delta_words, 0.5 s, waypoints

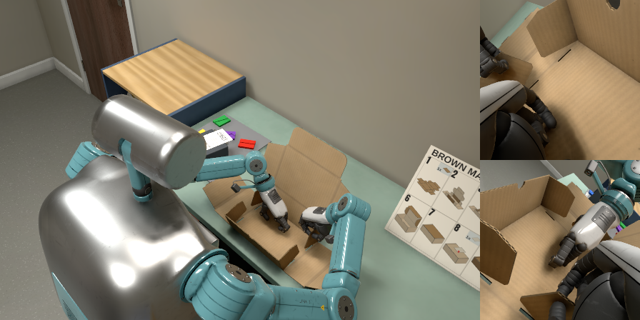R 209 1088 862, 1 100 1, -68 0 74, 0, tips 17 37 106, 20 51 107, 6 45 63. L 104 1147 952, -1 100 1, -70 -2 72, 26, tips 15 -18 107, 16 -76 106, 6 -43 74. Base. Camera 1146, 0 67 74, 100 0 0

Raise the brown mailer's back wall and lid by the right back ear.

R left 12 down 16 near 12 tipaway 0 open 1t503518488i503485487m500500500 L left 3 down 19 away 2 tipaway 1 tipleft 2 open 11t501504500i496484506m500500499 B500500500
